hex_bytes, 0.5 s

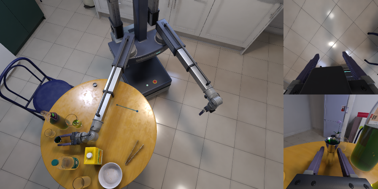R -541 1149 163, -96 26 -8, -8 -1 100, 44. L 527 1324 421, 0 100 0, -89 0 -45, 80. Camera 1944, 0 92 40, 100 0 0

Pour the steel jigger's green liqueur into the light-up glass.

8037FA80E8008008007CB800800800800800800000
